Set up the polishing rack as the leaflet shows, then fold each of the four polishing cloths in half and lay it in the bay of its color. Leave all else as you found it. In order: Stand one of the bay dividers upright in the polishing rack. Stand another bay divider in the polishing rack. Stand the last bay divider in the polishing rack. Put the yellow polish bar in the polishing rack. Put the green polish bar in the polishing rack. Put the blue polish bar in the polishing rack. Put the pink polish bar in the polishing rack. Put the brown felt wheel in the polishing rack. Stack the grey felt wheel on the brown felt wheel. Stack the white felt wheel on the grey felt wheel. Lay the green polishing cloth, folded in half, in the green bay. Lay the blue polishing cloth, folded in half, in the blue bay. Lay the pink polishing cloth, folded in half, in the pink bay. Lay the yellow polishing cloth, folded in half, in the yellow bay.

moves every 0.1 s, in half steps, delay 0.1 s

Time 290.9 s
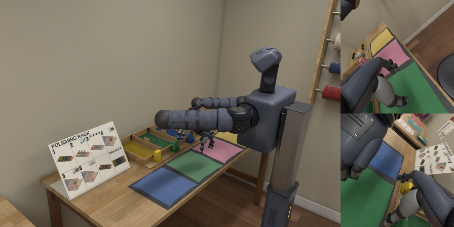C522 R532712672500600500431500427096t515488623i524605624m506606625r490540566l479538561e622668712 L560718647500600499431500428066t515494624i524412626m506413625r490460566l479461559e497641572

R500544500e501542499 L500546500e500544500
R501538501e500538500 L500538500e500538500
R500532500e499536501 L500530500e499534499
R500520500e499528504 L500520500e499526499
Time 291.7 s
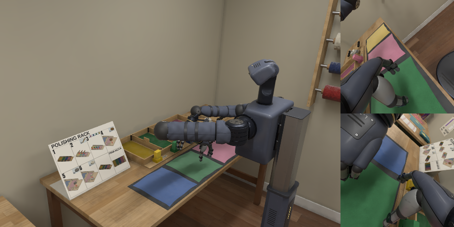C522 R532725672500600500431500427096t515488623i524605624m506606625r490540566l479539560e622681713 L560730647500600499431500428066t515494624i524412626m506413625r490460566l479461559e497654572

hold
R500510500t500507501i500490501m500492500 L500506500t500495500i500504500m500505500
R500518500t500512501i500485501m500488500 L500514497
R501528499t500512501i500486500m500488500 L498522496t500495500i500504500m500505500
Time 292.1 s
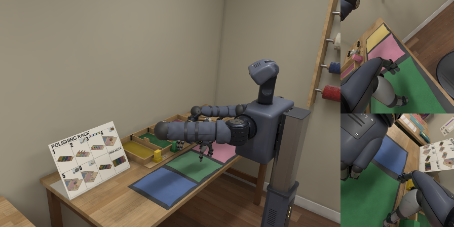C522 R532726672500600500431500427096t515489623i524603625m506605625r490540566l479539560e622681713 L560731647500600499431500428065t515493624i524413626m506413626r490460566l479461559e497654572

R501534499t500513500i500489500m500488500 L498528496t500496500
R500538503500502500500t500513500i500495500m500488500 L499532499t500486499i499506500m500506499r500499498l500499498
R499538504t500506500i500494500m500489500 L500532500t500496500i499502500m500502500r500500499l500499500
R500540503t500506500i500495500m500495500 L500530500t499502500i500501500m500499500r500500501l500500501
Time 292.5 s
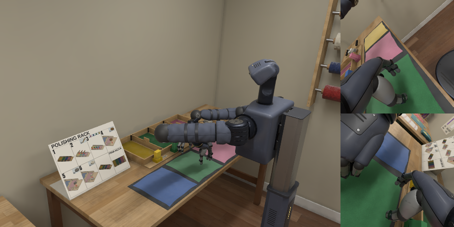C522 R532734673500600500431500428063t515508624i524586625m506586625r490540566l479539560e623685711 L560738646500600499430500428048t516483624i524419626m506421625r490460565l479461558e498659572

R500542503t500504500i500498500 L500530497r500500501
R500542500t501518499i499493500m500493499r500500498l500501498 L500530497501500501500
R500540500t500503500i500498500m500498500r501500500l500500499 L499530499t500502500
R500532500t500498500i500499500m501500500r500500501l500500501 L499524499
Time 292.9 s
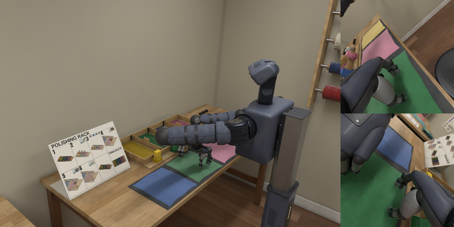C522 R532743673500600500431500428047t516518624i523580625m506580625r490540565l479539559e623689708 L560744646500600500430500428054t515487624i524419626m506418625r490460566l479461560e499663573

R501522501i500503500m500503500r500500501l500500501 L500516500
R503512500i500502500
hold
hold
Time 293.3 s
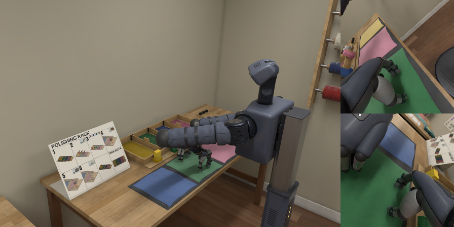C522 R532747673500600500431500428054t515513624i523582625m506582625r490540566l478539560e623691707 L560747646500600500430500428054t515488624i524419626m506418625r490460566l479461560e499664573

L500500500
R500502500 L500502500
R500506500 L500506500
R500506500 L500506500
R500506500 L500506500
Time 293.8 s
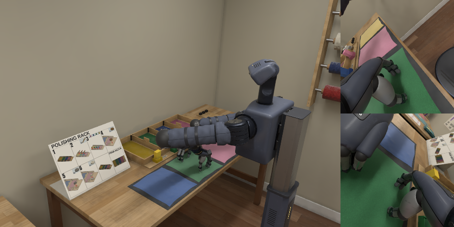C522 R532748673500600500431500428054t515512624i523582625m506582625r490540566l478539560e623691707 L560748646500600500431500428054t515488624i524419626m506418625r490460566l479461560e499665573

R499506499 L501506499
R500506500 L501506499
R500508500 L501508499i500499500
Rm500500501
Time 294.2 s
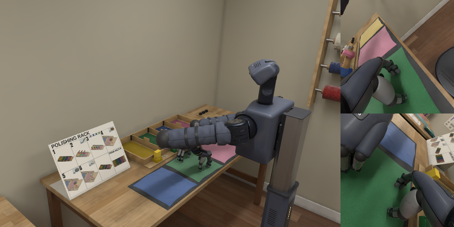C522 R532749673500600500431500428055t515512624i523581625m506582625r490540566l478539560e623691707 L560749646500600500431500428054t515488624i524419625m506419625r490460566l479461560e499665573

Li500498500
Rm501501501
hold
Ri501502500 Lt501500500i500497500m500498500
hold
Rt499502500m500502501
Rt499505500i500496500m500496500 Lt501495500i500503500m500503500
Rt499506500i500495500m500495500 L500506500i500505500m500504500
hold
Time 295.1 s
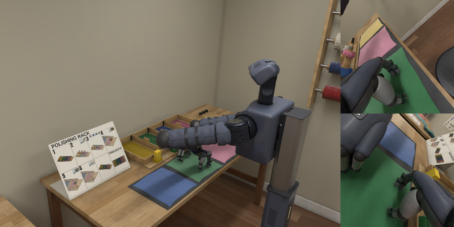C522 R532749673499600500431500428054t515511624i524580625m507581625r490540566l478539560e623691707 L560749646500600500431500428053t515488624i523420625m506419625r490460566l479461560e499665573

Ri500495500m500495500 L499506499t500495500i500505500m500504500
Rt500501500i499495500m500495500 Lm500504500
Ri499495500m500499500 Lt500495500i500505500m500504500
Ri500495500 Lm500504500
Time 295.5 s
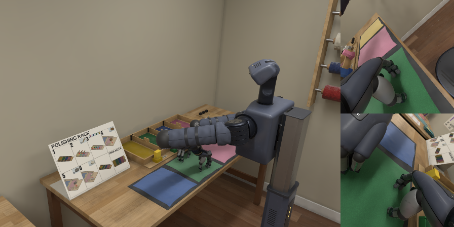C522 R532749673499600500431500428050t515512624i524575625m507579625r490540566l478539560e623691707 L560749646500600500431500428048t515486624i524421625m506424625r490460566l479461560e499665573

Ri500495500 L499508499t501495500i500501500m500504500
R503508503t500501500 Lm500504501
Ri500497500 Lt500499500m500504501
Rt500506500m500498500 Lm500505500
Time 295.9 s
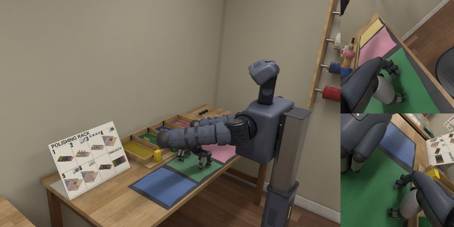C522 R531749673499600500431499428050t515511624i524574626m507579625r490540566l478539560e623691707 L560749646500600501431500428045t515485625i524421625m506428625r490460566l479461560e499665573

Rt500511499i499495499m500496499r500500497l501500498
Rt500514499i499493499m500494499 L498506496t501497500i500501500m500501500
Rt501513499i499491499m500494499r500500497l501500497 Lt501492499i500503500m500503499r500500499l500500498
Rt501510499i499490499m500495500r500500497l501500497 L497508497t501487498i500505499m500505498r500500497l501500497
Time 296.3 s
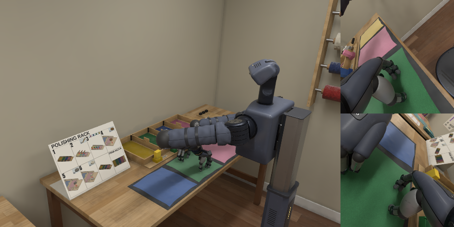C522 R532749673499600499431499428036t515522624i524573626m507573624r490540563l479539557e623691707 L560749646500600501430500428043t515484625i524422625m506429625r490460566l479461560e499665573

R503510503t500507499i499489498m500495499r500500497 Lt501487498i500506499m500506498
Rt500506499i500489498m500495499r500500497l500500498 Lt501490499i499507500m500505499r500500497l501499497
Ri500489498m500495499r500500497l500500498 Lt501494499i499508499m500504499r500500497
R499500501500500500500t499497501i500501500m500500501r500500505l500500505 L499500501500500500500t500496500m500503500l500500498
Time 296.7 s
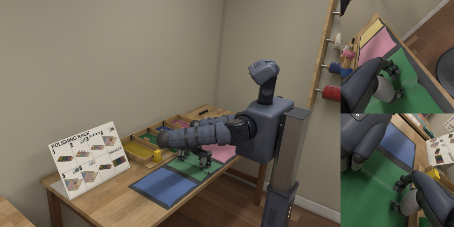C522 R531749672499600499431499428023t516529623i524567625m507568624r490540560l479539555e623692707 L560749646500600501431501428028t515472623i524423625m506435624r490460563l479461556e499666573

Rt499499502m500498502 Lt500496499i500509499m500503500r500500497l500500498
Rl500500505 Lt500496499m500503500l500500498
Rt500502501m500496501 Lt500496499i500504500m500504500r500499497l500499498
Rt499504500m500495500 Lt500496500i500503500r500499497l500499498
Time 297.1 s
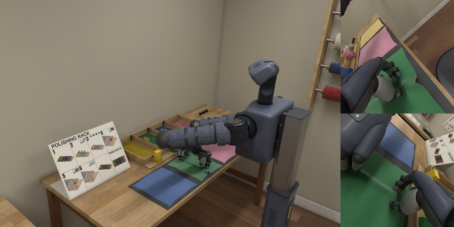C522 R531748672499600499431499428023t515529625i523569625m507565625r490540566l479539560e623691707 L560749647500600501431501428017t516468622i523432624m506440623r490459559l479460553e499666573

Rt500505500m500495500 Lt500496500i500503500m500503500l500499498
Rt500505500m500494500 Lt500496500i500503500m500503500r500499498
Rt500506500m500495500 Lt500496500i500503500m500503500l500499499
Rt500507499m500494500 Lt499502502i500502501m500502502r500501509l500502508
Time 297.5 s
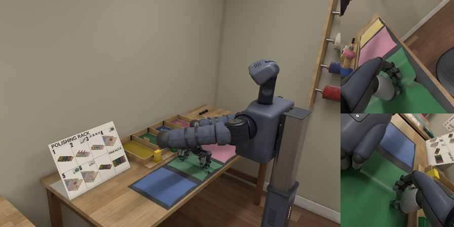C522 R531748673499600499431499428018t515531625i523569625m507559626r490540566l479539560e623691707 L560749647500600501431501428010t516464622i523435624m506443624r490458557l479459552e499666573

Rt500503499m500494499 Lt499502502i500502501m500502502
Rm500494499 Lt499500502i500502501m500502502
Rm500494499 Lt500497500i500504500m500504500
Rm500494500 Lt500496500i500505500m500505500
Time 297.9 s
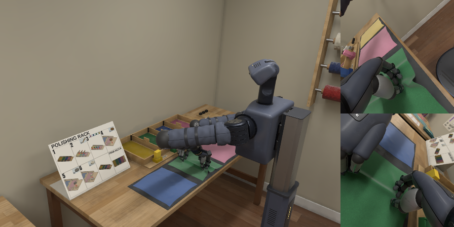C522 R531748672499600499431499428012t515534624i523569625m507553625r490540566l479539560e623691707 L560749647500600501431501428008t515465625i523438626m506446626r490460566l478461559e499665573

Rm500495500 Lt500494500i500505500m500506500
Rt500501500m499499500 Li500505500m500505500
Rt500506498i500497499m499498498l500500499 Lt500494500i500505500m500505499
Rt501510497i500495499m499496497r500500497l500500497 Lt500493500i500506500m500504499
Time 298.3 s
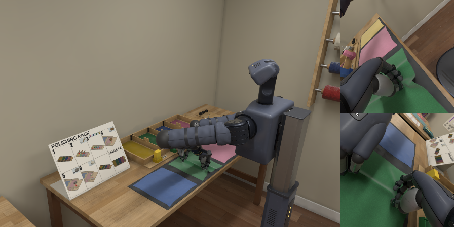C522 R531748672499600499431499428010t515534624i523569625m506550626r490540566l479539560e623691707 L560748647500600501431501428000t515460625i523444626m506450626r490460566l478461560e499665573

R500502500t501511497i500494499m500495497l501500497 Li500506500
Lt500493499i500507499
Rr500500497l501501498 Li500504499m500503499
Rt499506498m499495498l500500498 Lt500490497i499505498m500505498r500500499l501500499
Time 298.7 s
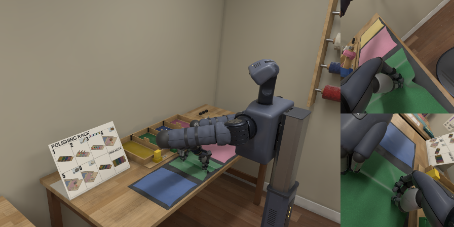C522 R531749672499600499431499428001t517540623i523563624m507549625r490540563l479539557e623692707 L560748647500600501431501428000t515458626i524449626m506452626r490460566l478461560e499665573

Rt499506498i500499500r500500497l500500498 Lt501485495i498506497m499506496r500500497l501500497
Rt499506498r500500497l500500498 Lt501483494i498506498m499507496
Rl500501498 Lr500500497
Rm500496499r500501497l500501498 Lr500500497l501500497
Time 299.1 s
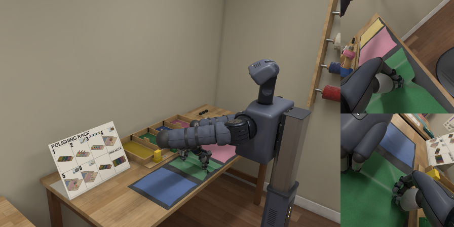C522 R531749672499600499431499428000t517544622i523562624m506547624r491540559l479540554e623692707 L560749646500600501431501428000t515457625i524451625m506454625r491460563l479461557e499665573

Rt499503499l500501498 Li498506498
Ri500499500r499501498l500501498 Lr500500497
Rt499504499r499501499 Lr499500497l500500498
Rm499497498l500501499
